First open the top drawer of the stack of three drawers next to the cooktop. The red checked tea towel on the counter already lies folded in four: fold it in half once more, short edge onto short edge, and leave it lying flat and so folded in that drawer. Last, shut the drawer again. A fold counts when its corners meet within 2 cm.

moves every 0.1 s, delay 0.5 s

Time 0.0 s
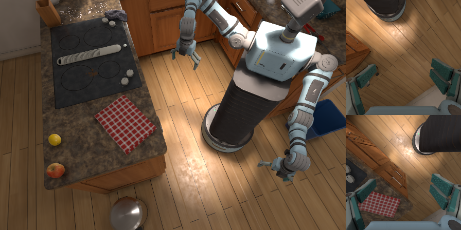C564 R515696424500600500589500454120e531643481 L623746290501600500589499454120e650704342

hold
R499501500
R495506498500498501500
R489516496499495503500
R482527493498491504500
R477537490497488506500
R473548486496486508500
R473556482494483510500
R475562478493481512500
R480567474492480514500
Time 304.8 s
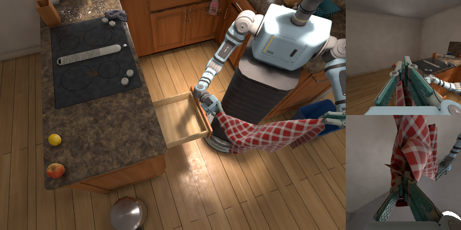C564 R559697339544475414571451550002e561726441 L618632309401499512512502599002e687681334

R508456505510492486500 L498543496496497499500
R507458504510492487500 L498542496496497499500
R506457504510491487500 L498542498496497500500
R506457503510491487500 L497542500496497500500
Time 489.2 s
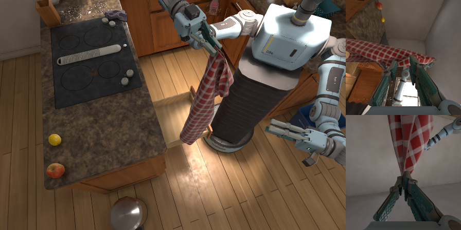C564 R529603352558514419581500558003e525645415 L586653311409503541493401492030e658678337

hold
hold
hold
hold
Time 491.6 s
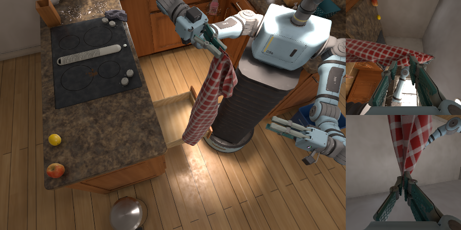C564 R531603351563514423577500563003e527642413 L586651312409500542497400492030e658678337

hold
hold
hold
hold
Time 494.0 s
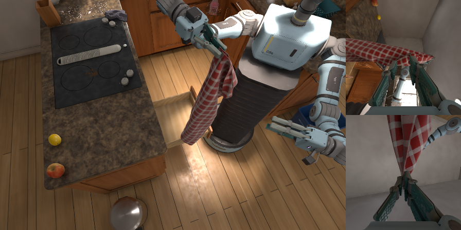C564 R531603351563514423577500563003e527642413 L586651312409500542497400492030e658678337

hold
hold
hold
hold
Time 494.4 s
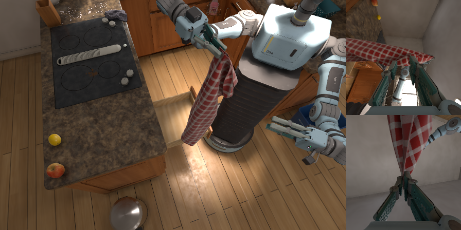C564 R531603351563514423577500563003e527642413 L586651312409500542497400492030e658678337

hold
hold
L494498505500501500540
L488496509500501500540
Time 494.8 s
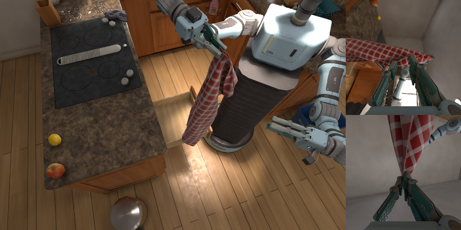C564 R531603351563514423577500563003e527642413 L586651312409500542497400492030e658678337

L485494511500501500540
L486494512500501500540
L486493512500501500528
L487493511
L487494511500501500500
L488495510
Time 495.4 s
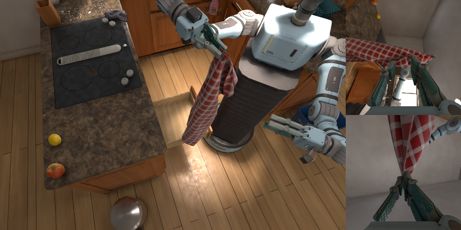C564 R531603351563514423578500563003e527642413 L583650314410500543497400492044e656678338

L493496506
hold
hold
hold
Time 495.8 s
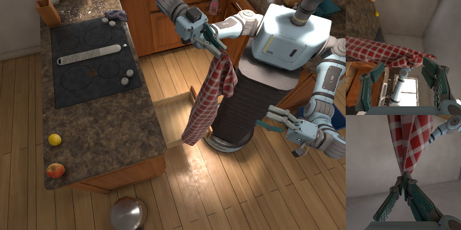C564 R531603351563514423578500563003e527642413 L577647318410500545496400492090e651677340

hold
hold
hold
hold
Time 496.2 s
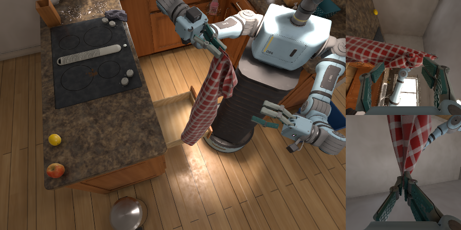C564 R531603351563514423577500563003e527642413 L573646321411500545496400492090e649677341

hold
hold
hold
hold
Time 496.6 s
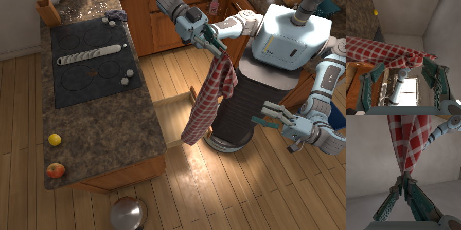C564 R531603351563514423577500563003e527642413 L574646321411500545496400492090e649677341

hold
hold
hold
hold
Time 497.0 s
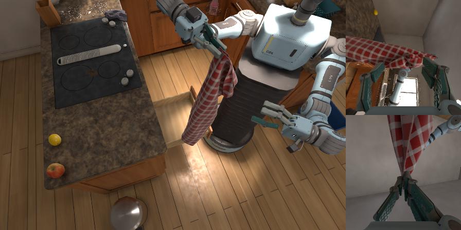C564 R531603351563514423577500563003e527642413 L574646321411500545496400492090e649677341

R505489501498500499500 L507505499505500500500
R511479502497500498500 L515510496509500499500
R514476503497501497500 L521513494512500499500
R515476503496501497500 L525514493513500499500
R514475503495501497500 L525515493514500499500
R512475504496501497500 L523515493514500499500
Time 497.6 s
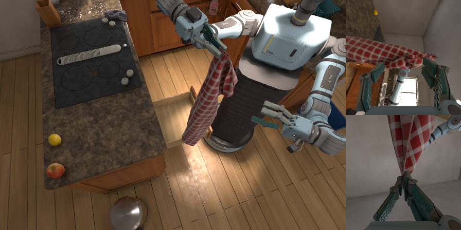C564 R531602351563514423578500563003e527642413 L574646321411500545496400492090e649677341

R511476505496501497500 L522515493514500499500
R512477505496501497500 L522515494513500498500
R512476504496501497500 L523515495513500498500
R513476504496501497500 L524514495514500499500
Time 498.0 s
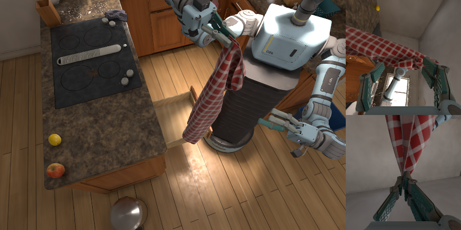C564 R537592352562508422578500562003e528639412 L583652318410493543495403474090e655684341

R513476503496501497500 L524513494514500499500
R513476503496501497500 L523514493514500499500
R512476503496501497500 L522515494513501499500
R513476503495501497500 L522516494513500499500
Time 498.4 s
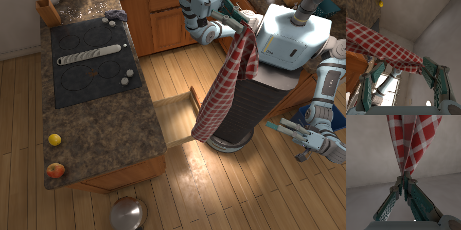C564 R541582353561501420580500561003e530636411 L592658315409487540493411456090e663692341

R514476503495501497500 L522516494514500499500
R515476502496501497500 L521516495514500499500
R515478501496501497500 L521519497515500499500
R514481501496501497500 L520520499515500499500
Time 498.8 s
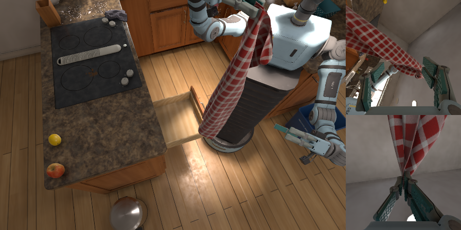C564 R548571355559494420580500559003e534630410 L603665312409480536492423437090e674699344

R513483502497501498500 L516520501515502501500
R511485501498501498500 L512519503514503503500
R511487501497501498500 L509519505514504504500
R511487501 L507520505514504504500
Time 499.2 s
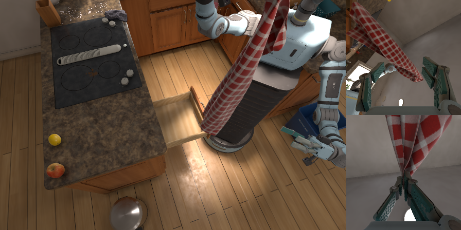C564 R553562355558489419581500559003e536626409 L611671310408476531491436424090e680703346

R513487500497501499500 L506521506513504505500
R514487499497501499500 L506520507513504505500
R514488499497501498500 L506520508513504504500
R514487499 L505521508513504504500
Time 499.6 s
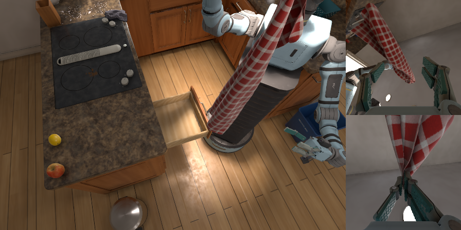C564 R558555356556484419582500557003e540623408 L618679311409468527491453412090e687708351

R513487500498501498500 L504521509512503504500
R513488501498501498500 L505520510512503504500
R513488501497501498500 L505518510512504504500
R513488500497501499500 L505518509512504504500
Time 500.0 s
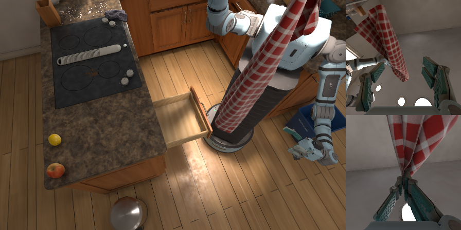C564 R564550355555480419583501556003e543620406 L620688314413456524488471405090e687713356

R513489499497501499500 L504519508512503504500
R513489499498501498500 L504520507513503504500
R513487499498501498500 L504519507513504504500
R513487499497501499500 L504519508512504504500
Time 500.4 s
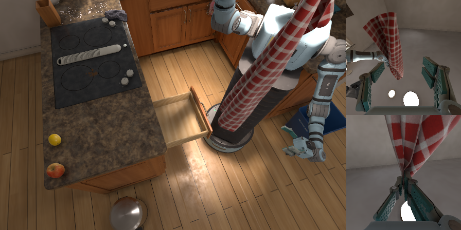C564 R569545355553477419584500555003e547618405 L622697317417447519485488402090e687718362

R513488499497501499500 L505520508512503504500
R514487500497501498500 L505521508512504504500
R514488500 L505520508512504504500
R514488500498501498500 L504520507512503504500
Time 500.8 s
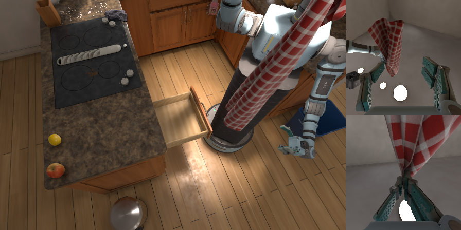C564 R576539354552473419584500554003e552614404 L624706321422438511480508402090e686722369

R514488500497501498500 L504518507511503503500
R513489500 L503515506509503502500
R508493500 L502508503506502501500
R503497501499500499500 L500502501502501501500
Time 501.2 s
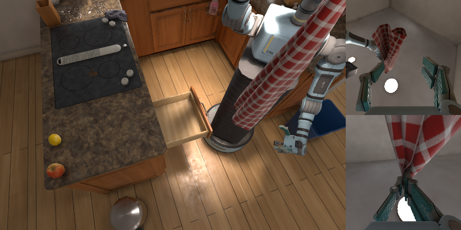C564 R581534354551469419585500553003e556612403 L626714324426433504475522406090e684724371

hold
L499500500
hold
hold
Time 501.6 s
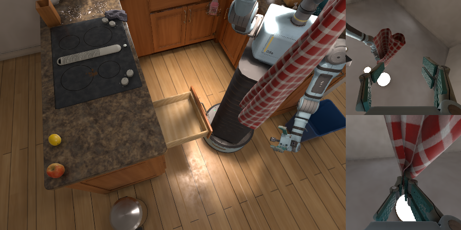C564 R586530354549467420585500552003e560609404 L628721327429429496470535411090e682725374

hold
hold
hold
hold
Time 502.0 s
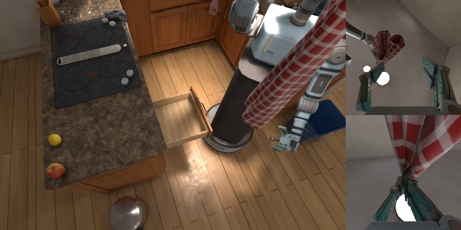C564 R586530354549466420585500552003e561609403 L628721327430429496469535412090e681725374

hold
hold
hold
hold
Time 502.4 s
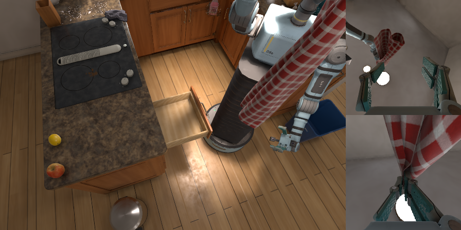C564 R587530354549466420585500552003e561609403 L628721327430429496469535412090e681725374

hold
hold
hold
hold
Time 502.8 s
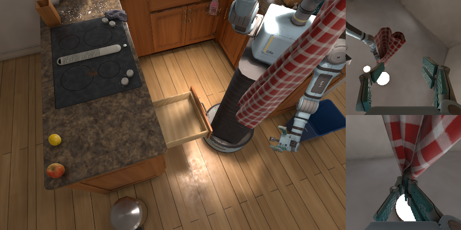C564 R586530354549466420585500552003e561609403 L628721327430429496469535412090e681725374

hold
hold
hold
hold
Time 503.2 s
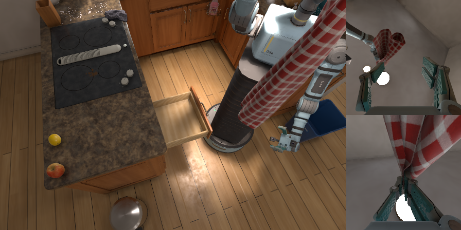C564 R586530354549466420585500552003e561609403 L628721327430429496469535412090e681725374

hold
hold
hold
hold
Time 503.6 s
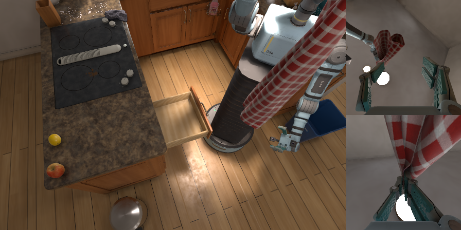C564 R586530354549466420585500552003e561609403 L628721327430429496469535412090e681725374

hold
hold
hold
L500500501516516501460
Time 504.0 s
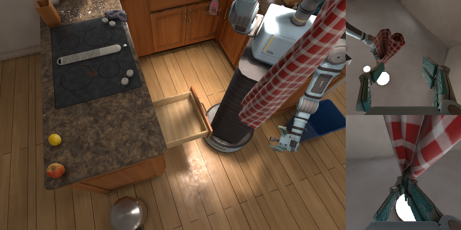C564 R586530354549466420585500552003e561609403 L628721327430429496469535412090e681725374

L500500501532532501460
L499500500539539502460
L499500500539539502465
L500500500539539502500
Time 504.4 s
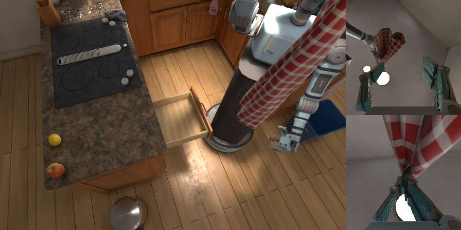C564 R586530354549466420585500552003e561609403 L628721327430429496469535412090e681725374

L501500500540540502500
L500500500539539502500
L500499500539539502500
L500499500540539502500
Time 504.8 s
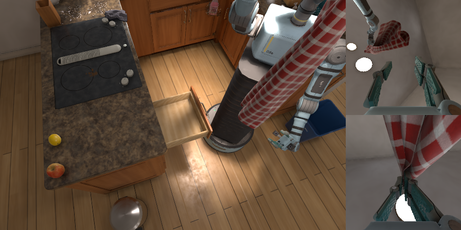C564 R586530354549466420585500552003e561609403 L628721327429429496438565456046e681725374

L500500500540540502500
L500500501539539503500
L500499501538538502500
L500500500538539502500
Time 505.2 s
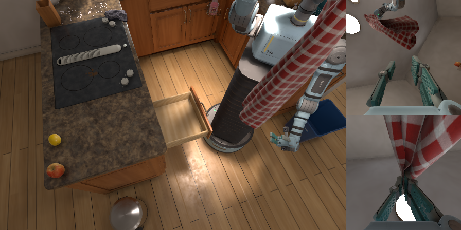C564 R586530354549466420585500552003e561609403 L628721326429430496433566535040e682725374

L500500500537537502500
L500499500524523501500
hold
L500500501501501500500
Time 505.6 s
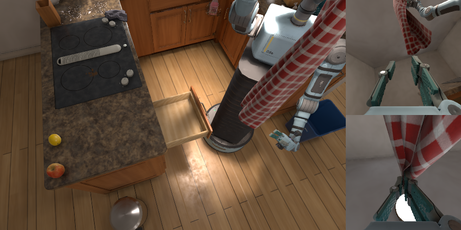C564 R586530354549466420585500552003e561609403 L628721326429430496471524593040e682725375

hold
L500500500
L500500500507507501500
L500500500522522502500
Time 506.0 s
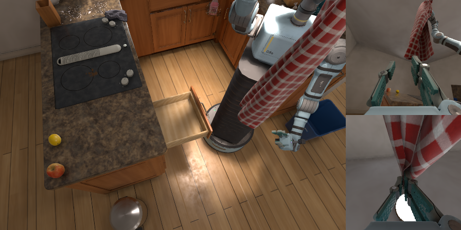C564 R586530354549466420585500552003e561609403 L628721326429430497513483598040e682725375

L500500500534534502500
L500500500538538502500
L500500501539539502500
L500500501539539502500
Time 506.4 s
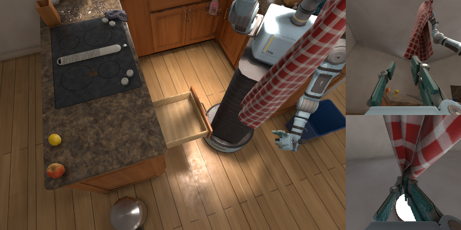C564 R586530354549466420585500552003e561609403 L628721326429430497514481597040e682725375

L500500500532533501500
L500500500516517501500
L500500500505504500500
hold
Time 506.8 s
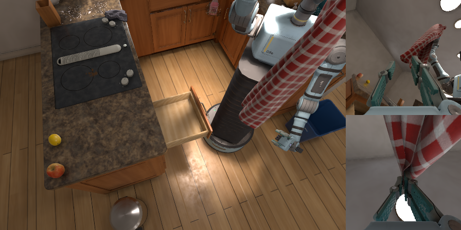C564 R586530354549466420585500552003e561609403 L628721326430429497555443560040e682725374

hold
hold
hold
L491496503500502501494
